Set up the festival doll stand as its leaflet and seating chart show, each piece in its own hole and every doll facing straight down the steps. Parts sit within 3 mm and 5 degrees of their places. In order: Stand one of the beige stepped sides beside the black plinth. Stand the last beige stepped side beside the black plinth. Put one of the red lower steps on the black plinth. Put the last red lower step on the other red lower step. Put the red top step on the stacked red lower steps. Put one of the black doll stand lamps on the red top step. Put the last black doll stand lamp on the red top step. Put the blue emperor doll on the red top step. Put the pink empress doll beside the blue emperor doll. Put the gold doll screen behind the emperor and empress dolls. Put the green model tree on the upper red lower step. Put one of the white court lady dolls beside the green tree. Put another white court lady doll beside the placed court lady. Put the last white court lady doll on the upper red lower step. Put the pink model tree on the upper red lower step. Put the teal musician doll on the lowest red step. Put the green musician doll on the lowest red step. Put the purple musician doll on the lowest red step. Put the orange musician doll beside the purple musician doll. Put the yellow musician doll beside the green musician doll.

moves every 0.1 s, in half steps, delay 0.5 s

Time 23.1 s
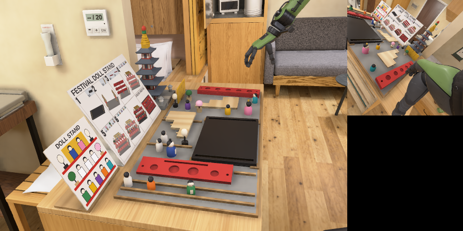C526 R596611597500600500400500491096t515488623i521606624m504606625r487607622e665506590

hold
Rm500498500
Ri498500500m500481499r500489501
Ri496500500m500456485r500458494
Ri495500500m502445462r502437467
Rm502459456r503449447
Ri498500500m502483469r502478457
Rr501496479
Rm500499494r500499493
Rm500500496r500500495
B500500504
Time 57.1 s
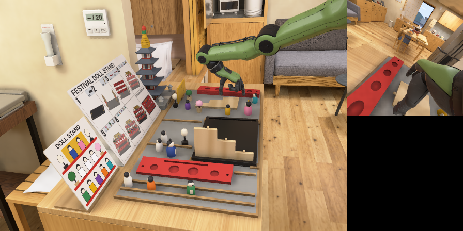C526 R560636574506599511596497472060t515496624i515598625m506543574r490540566e586568532

R498516499498500503500
R497510501
hold
hold
R500498500
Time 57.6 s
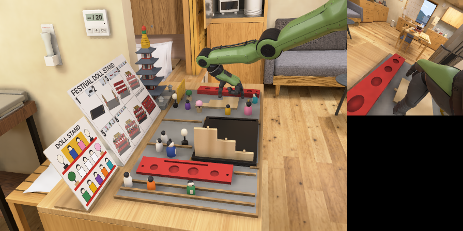C526 R559639573504599515596500474060t515496624i515598625m506543574r490540566e587572531

R500496500501500498500
hold
hold
hold
Rt500506500i500495500
hold
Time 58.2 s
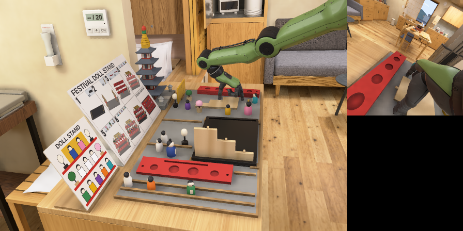C526 R558641573503599514596501474060t515496624i515598625m506543574r490540566e585570531

Rt500505500i500496500
Rt500505500i500496500
Rt500505500i500495500
Rt500505500
Rt500499500i500495500
Rt500504500i500497500
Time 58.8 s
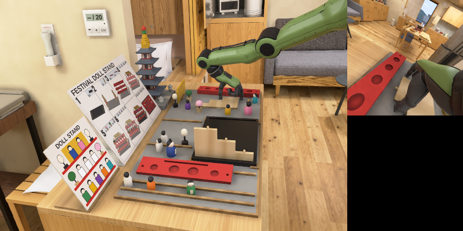C526 R558641573503599514596501474052t515502624i515593625m506543574r490540566e586571531

Rt500509500i500492500m500500497r500500497
Rt500511500
Rt500511500i500491500m500500497r500500497
Rm500500497r500500497
Ri501491500m500500497
Rm500500497r500500497
Rm500500497r500501497
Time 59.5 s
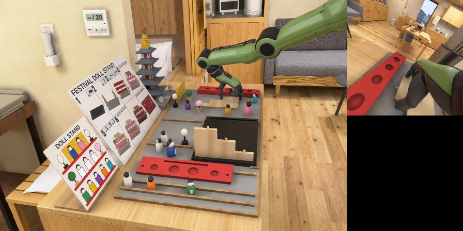C526 R558641573503599514596501474046t515505624i515588625m506544572r490540564e586571531

R500502500
R500504500m500500497r500501497
R501506498499500502500
Rm500500497r500501498
hold
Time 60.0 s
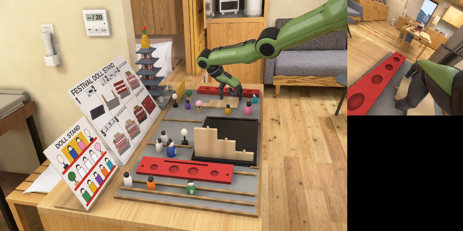C526 R558641573503599514596501474046t515506624i515588625m506544567r490541559e586570531

Rm500501498r500501499
R502504501500500500500
hold
hold
R501500498
R501490498e500486500
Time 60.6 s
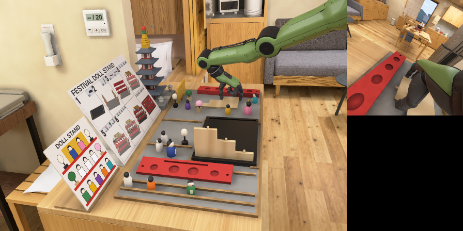C526 R558641573503599514596501473046t515506624i515588625m506544563r490542556e585570531

R501472498e498466499
R500452500e500452500
R501442498e502454501
R503438499e503456502
R503446499e502454501
R501452498e500452500
R501454498e498452499
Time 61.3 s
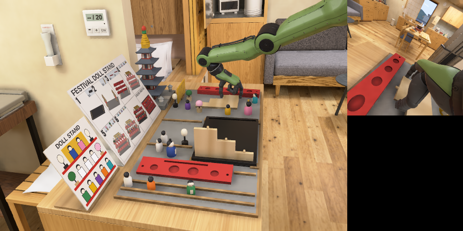C526 R558636573503599514596501473046t515506624i515588625m506545562r490543555e585564531

R501456498e497450501
R501468498e496454499
Rt500509500i500492500e496476499
Rt500508499i500492499
Rt500502500i499495500m500499512r500497511
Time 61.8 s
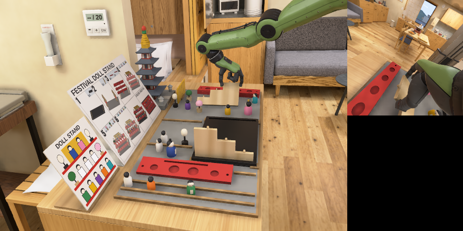C526 R558623573504599514596500473046t514506624i515588625m506545562r490543555e586554531

Rt500502500i499496500
Rt500502501i500497501
Ri500496500
Rt500504500i500495500
Rt500505500i500495500
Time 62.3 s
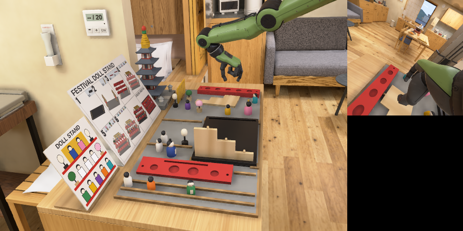C526 R559618573503599514596501473023t515521624i516573625m506544563r490543556e585546531

Rt500505500i500495500
Rt500505500i500495500
Rt500505500i500495500
Rt500505500i500495500
Rt500505500i501494500
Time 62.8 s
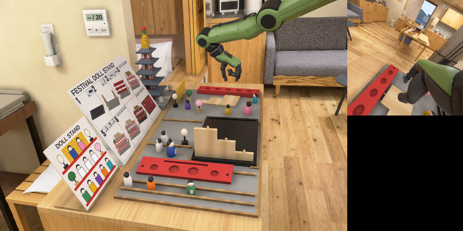C526 R559618573503599514596501473016t515525625i515568625m506543574r490540566e585546531

Rt500505500i501494500
Rt500505500i501494500
Rt499505500i500494500
Rt499505500i500494500
R500494500500502500500t499496500i499503500
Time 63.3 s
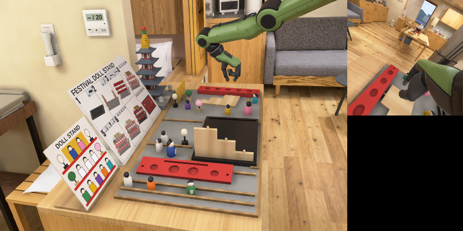C526 R559618573503599514596501473006t515531625i516561626m506544574r490540566e585546531

R499476502499506497500t500486499i498518500
R498456506498512496500t500478500i498525501
R501446516494516498500t500474500i499527499
R509448523492516502500t500473500i500528498
R513460523492514504500t500478500i500522499
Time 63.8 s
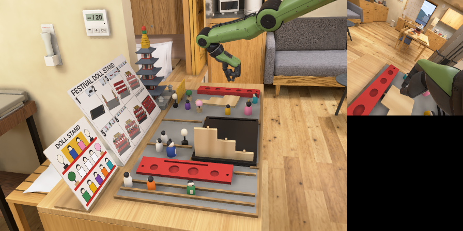C526 R559618573503599514596501473000t515539625i516553626m506544574r490540566e585546531

R511474515492510504500
hold
R502496501
hold
hold
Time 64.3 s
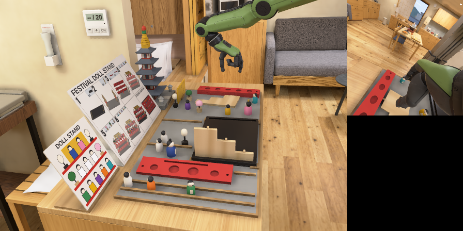C526 R560606577504600508592499461052t514502625i515593626m506544574r490540566e582533536

hold
R500508500e500510500
R500522500e500522500
R498536499e500538500
R498548499e500544500
R500558500e499550497
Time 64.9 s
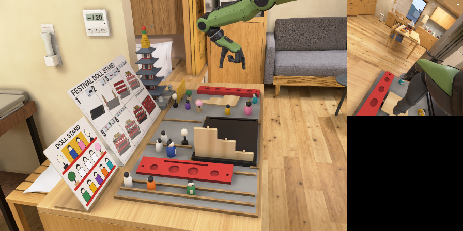C526 R560605578503600506592500460060t514496625i515598626m506544574r490540566e582529537

R500556500e500550500
R499550502e500548500
R497548501e500546500
R499546502e500546500
R499548502e500546500
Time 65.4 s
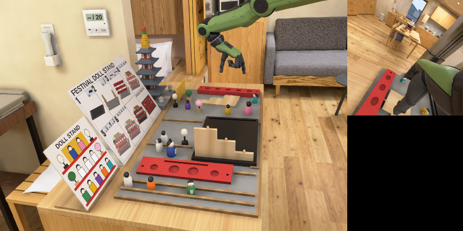C526 R561612578503600506591499460060t514496625i515598626m506544574r490540566e582536537

R499548502e500548500
R498546499e500548500
R498538499e500546500
R499524502e502532501
hold
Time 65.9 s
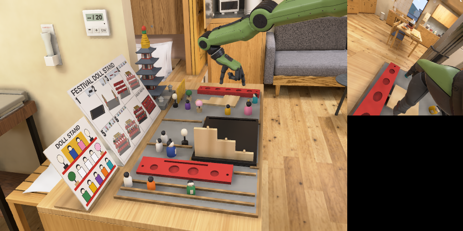C526 R561625577503600507592500460060t514496625i515598626m506544574r490540566e581549537

hold
hold
hold
hold
R498508499509498494500t500503500i500497500
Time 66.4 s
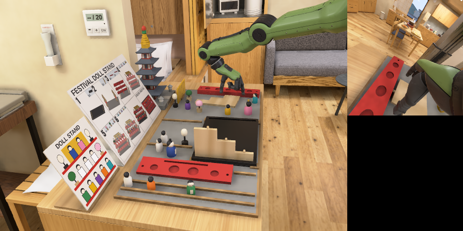C526 R560636578503600506592499460060t514496625i515598626m506544574r490540566e582560537

R499514497516496491500t501504501i501496501m500500499r500500499
R501518496512496494500t500501500i500499500m501500500
R499518497506498499500t500503500i500497500m500500499
R500518500503498502500t500511501i500489501m500500497r500501498
R501516498t500499499i500501499m499500500r500500501
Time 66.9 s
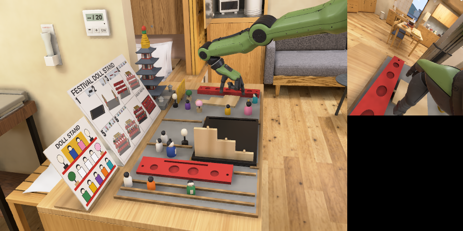C526 R560636578504600507591499460060t514496625i515597626m506544574r490540566e582563537

R500510500t500502500i500498500m500500501r500500501
Rt500508500i500493500m500500498r500500498
Rt500497499i500503499m500500501r500500501
Rt500495499i500506499r500500501
Rt500493499i500508499
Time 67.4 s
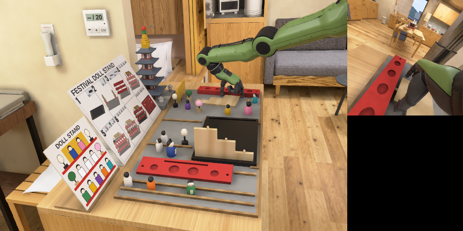C526 R561640578507599515592499462051t515502625i515591626m506544573r490540565e584570535

Rt500494499i500503500
Rt500503500i500495500
Rt500505500i500495500
Rt500506500i500496500
Rt500506500i500495500
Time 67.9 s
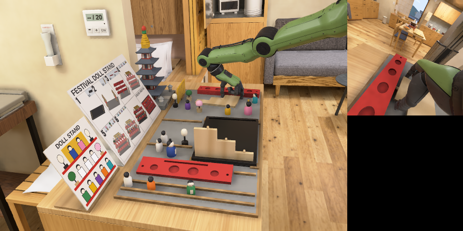C526 R560641578506599515593500462051t515502625i515592626m506544574r490540566e584571535

Rt500506500i500495500
Rt500506500i500495500
Rt500504500i500498500
Rt501509500i501492500m500500498r500500498
Rt501515500i501486500m500500497r500500497
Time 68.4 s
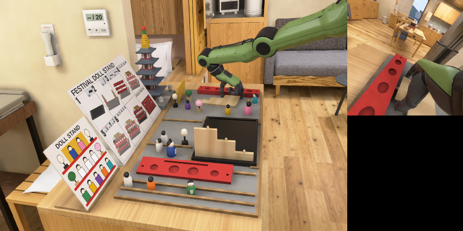C526 R561641578506599515593500462049t515503624i515590625m506544574r490540566e584571535

Rt501516500i501485500m500500497
Rt501517500i501484500m500500497r500500497
Ri501484499m500500497r500500497
Rm500500497
Rm500500497r500500497
hold
Rm501500497r500501497
hold
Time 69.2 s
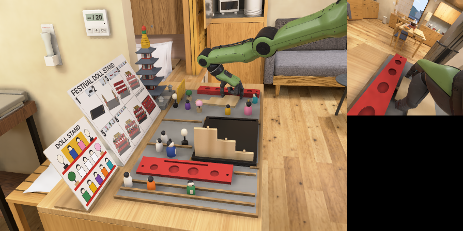C526 R560641578506599515593500462045t515505624i515587626m506544570r490540562e584571535

Rm500500497r500501498
hold
R501492498e500492500
R501478498m500501499r500501499e500476500
R500460500e500462500
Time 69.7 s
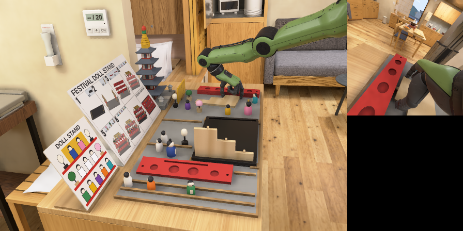C526 R560641578506599515593500462045t515505624i515587625m507544565r490541558e584571535

R501446498e502458501
R503444499e502456501
R503446499e502454501
R501450498e500452500
R501452498e500452500
